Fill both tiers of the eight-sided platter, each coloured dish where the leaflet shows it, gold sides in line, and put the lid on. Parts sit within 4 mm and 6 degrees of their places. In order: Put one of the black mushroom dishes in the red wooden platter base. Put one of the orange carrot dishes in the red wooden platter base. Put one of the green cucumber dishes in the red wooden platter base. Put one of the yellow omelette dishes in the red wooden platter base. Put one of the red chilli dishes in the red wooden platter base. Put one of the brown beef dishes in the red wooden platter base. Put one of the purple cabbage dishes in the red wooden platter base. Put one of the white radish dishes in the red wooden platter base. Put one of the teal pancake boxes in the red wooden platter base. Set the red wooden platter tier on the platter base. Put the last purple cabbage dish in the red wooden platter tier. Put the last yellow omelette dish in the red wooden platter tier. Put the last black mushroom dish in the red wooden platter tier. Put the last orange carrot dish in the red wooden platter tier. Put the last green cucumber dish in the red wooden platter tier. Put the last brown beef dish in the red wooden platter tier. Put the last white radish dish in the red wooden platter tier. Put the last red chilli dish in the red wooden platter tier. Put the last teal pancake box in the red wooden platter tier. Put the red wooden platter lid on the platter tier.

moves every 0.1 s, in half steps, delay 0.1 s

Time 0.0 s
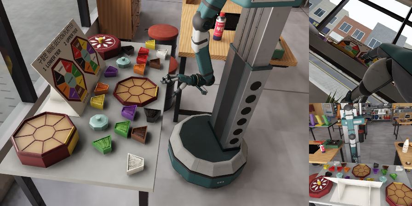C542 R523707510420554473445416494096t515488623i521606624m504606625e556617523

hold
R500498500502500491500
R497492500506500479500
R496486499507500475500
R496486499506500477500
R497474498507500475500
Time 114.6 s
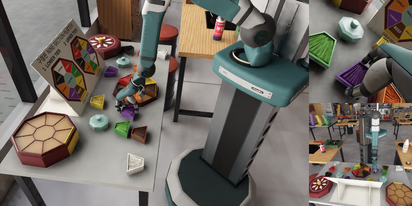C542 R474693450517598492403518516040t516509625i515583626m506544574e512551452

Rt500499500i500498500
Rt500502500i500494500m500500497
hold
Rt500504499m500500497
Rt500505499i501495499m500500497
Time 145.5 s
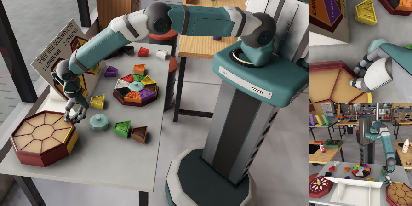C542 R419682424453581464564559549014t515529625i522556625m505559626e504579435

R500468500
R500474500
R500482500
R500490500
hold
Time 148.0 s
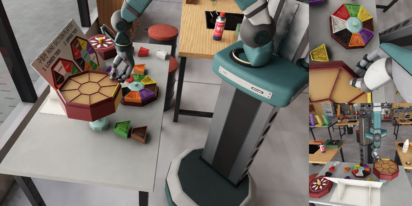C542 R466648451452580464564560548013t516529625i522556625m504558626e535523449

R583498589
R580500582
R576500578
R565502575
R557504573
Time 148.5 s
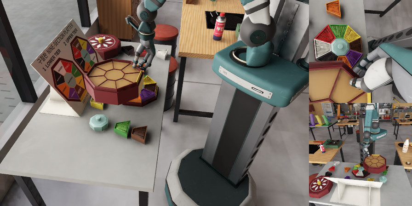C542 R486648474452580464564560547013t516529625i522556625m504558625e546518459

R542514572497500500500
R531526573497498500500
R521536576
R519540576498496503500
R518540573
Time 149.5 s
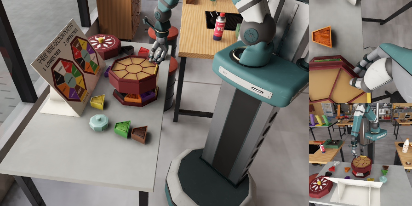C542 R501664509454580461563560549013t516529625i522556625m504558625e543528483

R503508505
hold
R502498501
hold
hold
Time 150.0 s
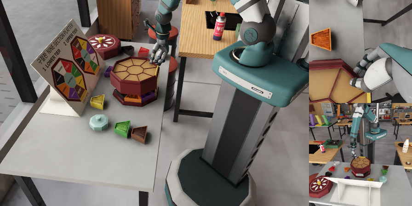C542 R502666511454580461562560550013t516529625i522556625m504558625e543530485

Rt501525491i498488496m501487494
R502506501
R502522501499498502500
R502532501499496504500
R502532501
R503528502499498504500
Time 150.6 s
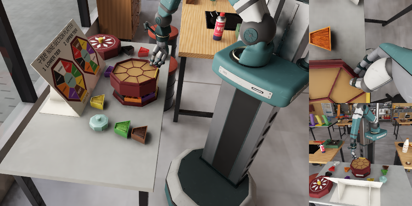C542 R502671511454580461561560551013t516529625i520556625m505557625e541533487

R502526501
R500526500
R500524500t500526490m500488494
R503524500
R503524500
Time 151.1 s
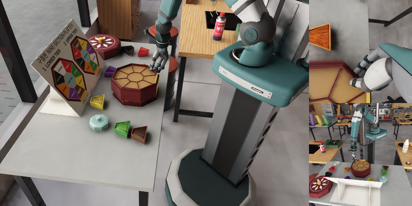C542 R502678511454580461560560552013t516529625i520556625m504557625e537538490

R500518500
R500510500
hold
R500502500
hold
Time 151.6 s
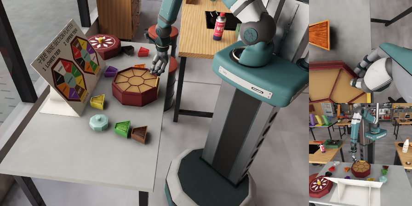C542 R502683511454580461560560552013t515529625i520555625m504557625e536541492

hold
R498502499500500500500t500520493i500493497m501492496
Rt500507498i500497499m500497499
Rt500499500i500501500m500501500
Rt500497500i500504500m500504500
Rt500496499i500506500m500506500
Rt500495499i500512500m500510500
Rt500498500m500508501
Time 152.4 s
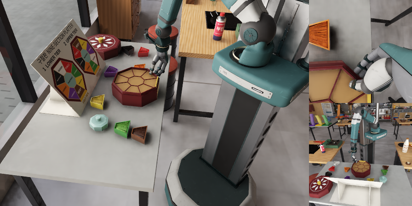C542 R502683511454580461560560552020t515525625i520558625m504560624e535542492

Rt500502500i501506500
hold
hold
R500482500t500502500
R499462502500498500500
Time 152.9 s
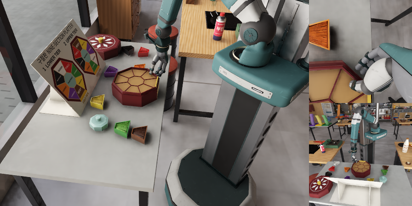C542 R502682511454580461560560552027t515525624i521568625m504567625e536541492

R492446504502490501500
R481440508505478504500
R462446516508458506500
R446460523513440510500
R432480528517424511500
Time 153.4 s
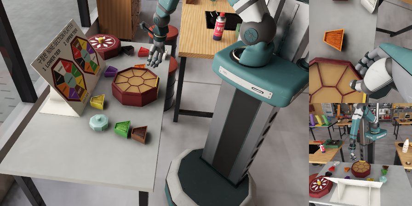C542 R497669513461580455545560567027t515526624i521568625m504567625e540533488

R424492529523412510500
R419498528528408510500
R416498525529408508500
R416500522533408506500
R413498520536408506500
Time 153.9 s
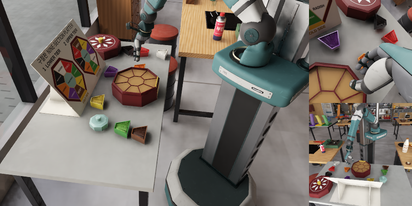C542 R478667521493589455475542587027t515526624i521568625m504567625e535538487

R412498517539408503500
R415500514542410502500
R416510510544412502500
R418522506546416501500
R428540504542426498500
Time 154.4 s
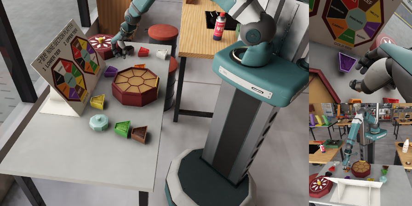C542 R454669527515599500411514543027t515526624i521568625m504567625e525549486

R439552503537438499500
R459550500528458500500
R476540498517476501500
R491524498507490501500
hold
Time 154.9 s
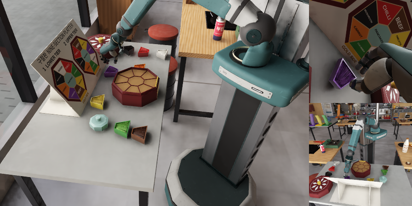C542 R445679529512596526401509513027t515526624i521568625m504567625e519559485

hold
hold
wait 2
Rt500496501i499506502m501497498
Rt500484502i498518503m501484486
Rt500472501i496530500m501479470
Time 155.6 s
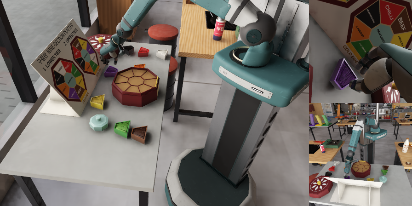C542 R445680528512596526401509513029t515524625i521571626m504565624e518561485

Rt501470499i495529497m502481459
Rt501476497i496520496m501492465
Rm501498480
Rt500494498
Rm500500497
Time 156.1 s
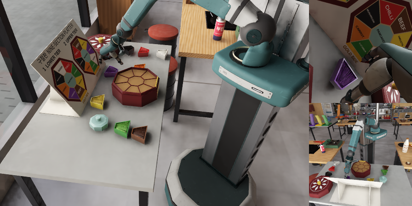C542 R445680528512596526401509513071t515489623i515605624m506544576e518560485

Ri500501500
R500502500t500509501i500490501
R500508500t500510502i500490502
R500516500t500509501i500491501
R500526500502498501500t500506500i500495500
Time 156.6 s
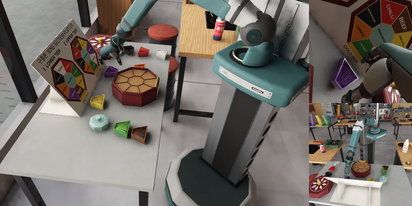C542 R445681528512596526401509513059t516496624i515596625m506544574e518561486

R498532499t500504501i500496501m500500499
R500534500t500501500i500499500m500499500
R500534500t500501500
R500528500m500500501
R500522500
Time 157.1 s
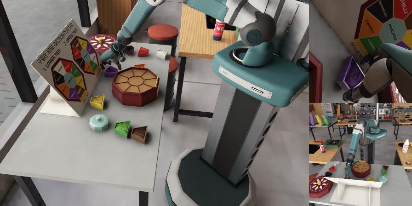C542 R444690529512596527401509512052t516501625i515593626m506543574e516567487

R500514500
R503510500
hold
R500500500
Rt500502500i500498500
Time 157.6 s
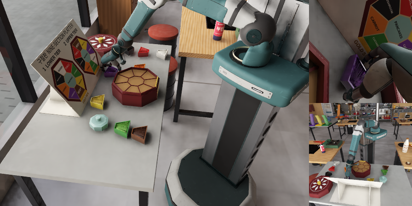C542 R445692529512596527401509512052t516501625i515593625m506544575e516570487

Rt500511500i500488500
Rt500511500
Rt500511500i500489500
Rt499500500i500499500
Rt500503500i500496500m500500498
Rt500504500i500495500m500500497
Rt500506500i500494500m500500497
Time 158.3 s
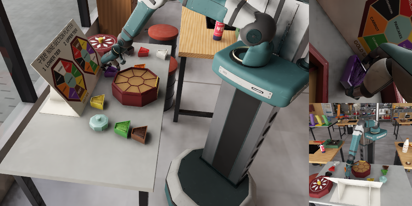C542 R444692529511596527401509512038t515510625i515582626m506544574e516570487

Rt500506499i500494499m500500497
Rt500507499i500494499m500500497
Ri501493499m500500497
Rm500500497
R501498506492512501500t500506500m500500497
R501498511482528503500
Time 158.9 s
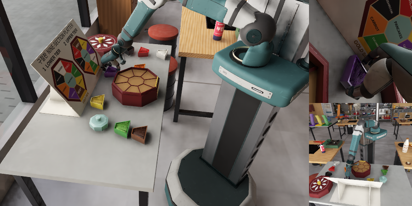C542 R445692529512596526401509513037t515510624i516581625m506544568e516570487

R502498520474544507500i500494500m501500497
R506500525468554511500
R506500528468560515500
R509500527469564519500
R510500523471564523500
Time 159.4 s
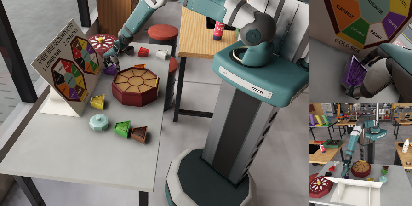C542 R445692533507600496416508553038t515510624i515582625m507544565e517572490

R510502516472564526500
R511502512472564532500
R511504506474562538500
R512504502477560545500
R513506500479558552500
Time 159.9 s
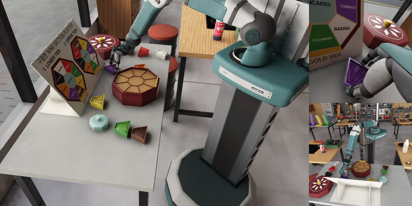C542 R446693536470593477456508589037t515510624i515581625m507544565e520571494

R513508500481552559500
R512510497486544563500
R530494498491532547500
R556472501495518522500
R588444501499512507500
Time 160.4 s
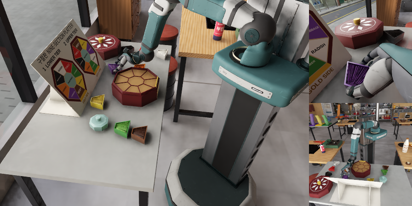C542 R450691536426566486490509599037t515511624i515581625m507544565e520575495

R619422498500514500500
R637410492500516500500
R639410486500516500500
R616424483501514498500t502506500m500501500
R589442484501510498500
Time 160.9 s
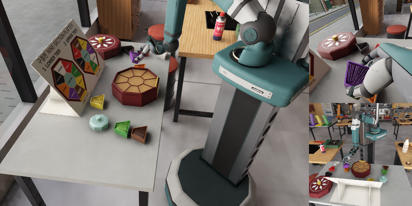C542 R485669534423564498504509600037t515511624i515581625m507544565e535548498

R550466489
R519486495498502499500
hold
hold
hold
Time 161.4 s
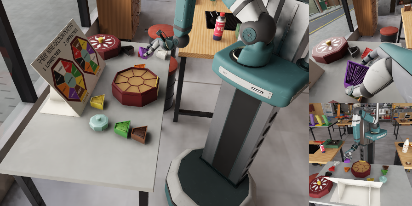C542 R492664533424565500507509599038t516511624i515581625m507545565e539543497

B506500503
B519500508
B534500513
B547500515
R498500499 B554500519
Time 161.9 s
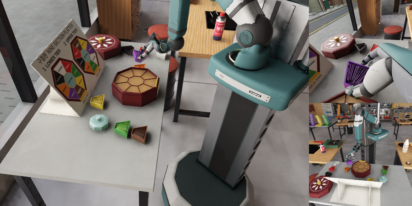C542 R479665519424565496503509600038t516511624i515582625m507545565e528543486

B555501521
B548500520
B537500515
B521500509
B507500498
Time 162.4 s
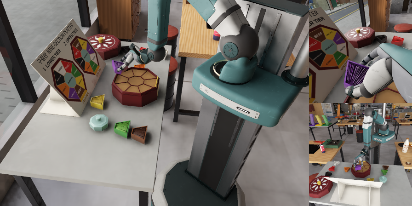C542 R460665497424565492497509600038t516511624i515581625m507545565e512543467

B500500481
B499500466
R500500500t499506500 B499500457
B500500458
B500500472
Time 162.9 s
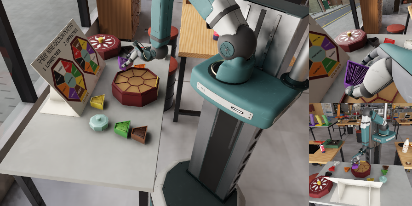C542 R468665508424565500507509599038t515511624i515581625m507545565e514543471

hold
R498498496
hold
R500500500
hold
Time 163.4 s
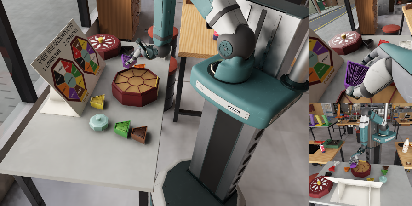C542 R470664512424565502510509599038t515511624i515581625m507545565e516543474

hold
hold
R522504497502496488500
R545510495503494480500t502506500
R556514494504492475500
R551514494502492476500
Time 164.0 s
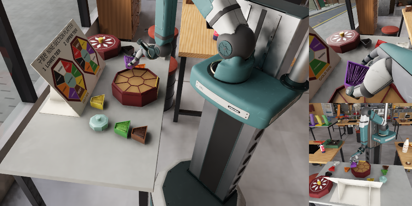C542 R477666511430572501508506599038t515511625i515581625m507545565e519541475

R531510497501494483500
hold
R503500500
hold
hold
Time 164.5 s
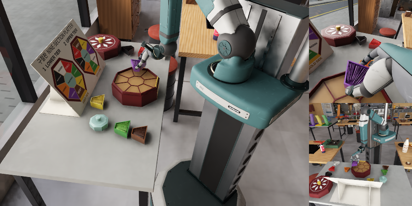C542 R482668510438578499505505600038t516511625i515581625m507545565e521540476

hold
R502508501498500499500
R504516501497502498500
R504524501
R502526501498500499500
R502524501t499506500
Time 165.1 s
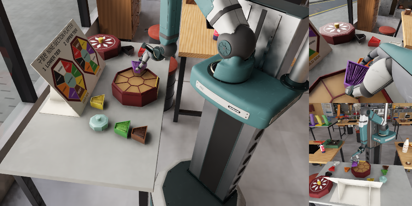C542 R483671510439579499506506600038t516511625i515581625m507545565e520542477

R503520500t499505500i500495500
R501512498t500502500i500498500
R500504500t501499500i500501500
Rt501497500i500503500
Rt500495500i500505500
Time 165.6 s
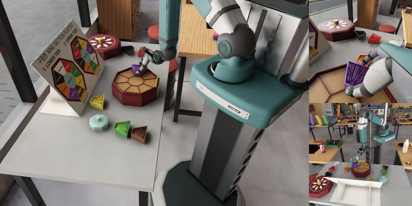C542 R483676510439579498506506600039t516510625i515583625m507545565e519546479

Rt500494500i500506500m500499504
Rt499497500m499499507
Rm499499507
Rm500500505
Rm500500503
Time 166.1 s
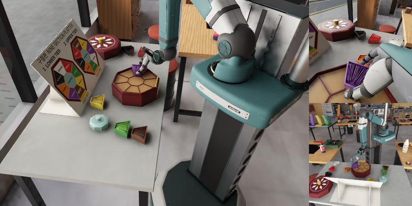C542 R483676510439579498506506600047t515505625i515589625m506543571e519546479

Rm500500502
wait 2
R500488500
R498474499
R494466495501494496500
R483464492505488491500t500496500i500504500
